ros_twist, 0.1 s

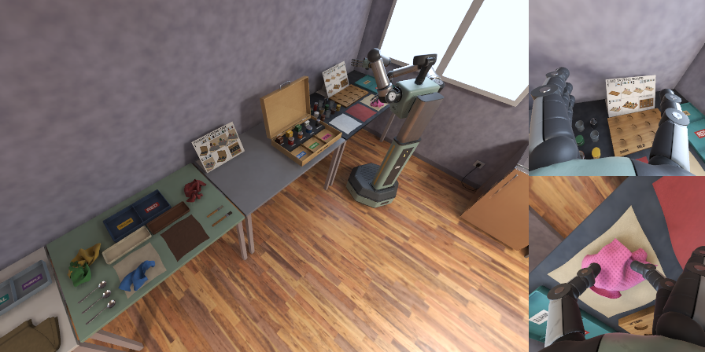R 559 -185 78, -1 0 -100, 11 99 0, 44, tips 0 -34 145, 23 102 130, 0 28 146, -23 102 130. L 615 199 552, 97 17 -17, 18 -98 0, 126, tips 0 76 145, 23 -74 147, 0 -74 147, -23 -74 147. Base. Camera -1384 1724 1618, 62 -18 -76, -28 -96 -1

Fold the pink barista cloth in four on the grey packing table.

right_twist: {linear: {x: 0.000, y: 0.000, z: 0.000}, angular: {x: 0.00, y: 0.00, z: 0.00}}
right_gripper: {position: 0.043}
right_thumb: {thumb_x: 0.000, thumb_y: 0.000, thumb_z: 0.000}
right_index: {index_x: 0.000, index_y: 0.000, index_z: 0.000}
right_middle: {middle_x: 0.000, middle_y: 0.037, middle_z: 0.007}
right_ring: {ring_x: 0.000, ring_y: 0.000, ring_z: 0.000}
left_twist: {linear: {x: 0.000, y: 0.000, z: 0.000}, angular: {x: 0.00, y: 0.00, z: 0.00}}
left_gripper: {position: 0.126}
left_thumb: {thumb_x: 0.000, thumb_y: 0.000, thumb_z: 0.000}
left_index: {index_x: 0.000, index_y: 0.000, index_z: 0.000}
left_middle: {middle_x: 0.000, middle_y: 0.000, middle_z: 0.000}
left_ring: {ring_x: 0.000, ring_y: 0.000, ring_z: 0.000}
cmd_vel: {linear: {x: 0.000, y: 0.000}, angular: {z: 0.00}}
